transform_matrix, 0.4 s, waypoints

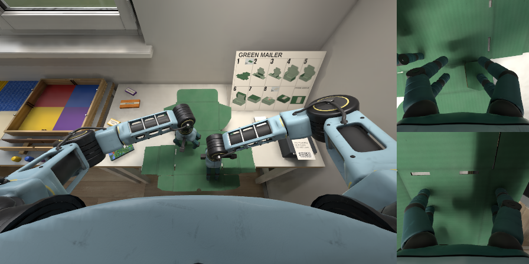R 307 -62 794, 1 0 -100, -100 0 -1, 112, tips 18 -66 131, 19 66 132, -19 66 131, -19 -66 131. L 400 51 831, 0 0 -100, 15 99 0, 52, tips 19 34 131, 19 -34 131, -19 -34 131, -19 36 131. Base. Head 0 62. Camera 117 1 1474, 47 0 -88, 0 -100 0
right matrix: 0.001 -1.000 0.008 0.307 -1.000 -0.001 0.000 -0.062 0.000 -0.008 -1.000 0.794; gripper: 0.112; thumb: 0.018 -0.066 0.131; index: 0.019 0.066 0.132; middle: -0.019 0.066 0.131; ring: -0.019 -0.066 0.131
left matrix: -0.988 0.153 -0.001 0.400 0.153 0.988 0.001 0.051 0.001 0.001 -1.000 0.831; gripper: 0.052; thumb: 0.019 0.034 0.131; index: 0.019 -0.034 0.131; middle: -0.019 -0.034 0.131; ring: -0.019 0.036 0.131
base: 0.000 0.000 0.000
head: -0.001 1.083

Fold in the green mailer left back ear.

right matrix: -0.002 -1.000 0.004 0.307 -1.000 0.002 -0.002 -0.063 0.002 -0.004 -1.000 0.791; gripper: 0.111; thumb: 0.019 -0.064 0.131; index: 0.019 0.064 0.132; middle: -0.019 0.065 0.131
left matrix: -0.988 0.155 0.000 0.409 0.155 0.988 0.000 0.036 0.000 0.000 -1.000 0.821; ring: -0.019 0.033 0.130
